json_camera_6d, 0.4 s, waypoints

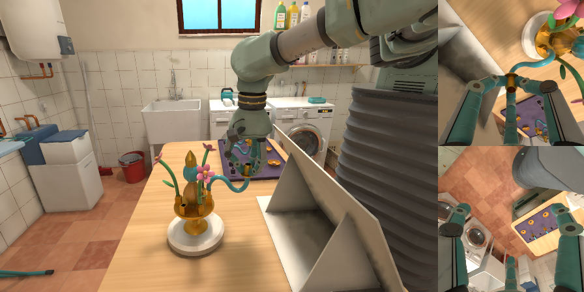R 585 -512 908, 2 93 38, -88 20 -43, 142, tips 0 -82 147, 71 41 147, -71 41 147. L 70 53 516, 1 91 42, -100 1 -1, 13, tips 0 15 145, 13 -7 145, -12 -7 145. Base. Camera 452, -2 -93 -38
{"right": {"position": [0.585, -0.512, 0.908], "rotation": [0.476, 0.322, -0.819, -0.879, 0.196, -0.434], "gripper": 0.142, "thumb": [0.000, -0.082, 0.147], "index": [0.071, 0.041, 0.147], "middle": [-0.071, 0.041, 0.147]}, "left": {"position": [0.070, 0.053, 0.516], "rotation": [0.014, 0.417, -0.909, -1.000, 0.011, -0.010], "gripper": 0.013, "thumb": [0.000, 0.015, 0.145], "index": [0.013, -0.007, 0.145], "middle": [-0.012, -0.007, 0.145]}, "base": [0.000, 0.000, 0.000]}

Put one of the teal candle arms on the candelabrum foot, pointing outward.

{"right": {"position": [0.585, -0.512, 0.908], "rotation": [0.476, 0.321, -0.819, -0.879, 0.196, -0.434], "gripper": 0.142, "thumb": [0.000, -0.082, 0.147], "index": [0.071, 0.041, 0.147], "middle": [-0.071, 0.041, 0.147]}, "left": {"position": [0.070, 0.065, 0.521], "rotation": [0.014, 0.416, -0.909, -1.000, 0.012, -0.010], "gripper": 0.015, "thumb": [0.001, -0.011, 0.128], "index": [-0.014, 0.014, 0.122], "middle": [0.011, 0.011, 0.127]}, "base": [0.000, 0.000, 0.000]}
